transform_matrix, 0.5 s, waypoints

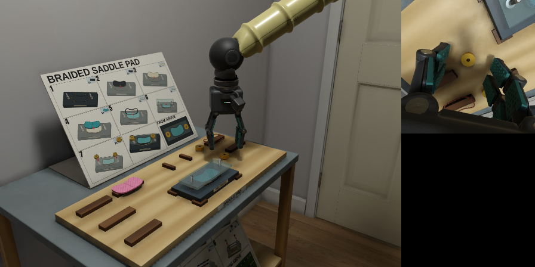R 579 -453 73, 0 -1 -100, 87 49 0, 64. Camera 262 398 460, 39 -84 -37, -91 -41 0
matrix: -0.494 0.870 -0.003 0.579 0.870 0.494 -0.005 -0.453 -0.003 -0.005 -1.000 0.073; gripper: 0.064

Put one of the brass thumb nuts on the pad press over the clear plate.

matrix: -0.487 0.873 0.005 0.579 0.873 0.487 -0.006 -0.453 -0.008 0.001 -1.000 0.058; gripper: 0.040
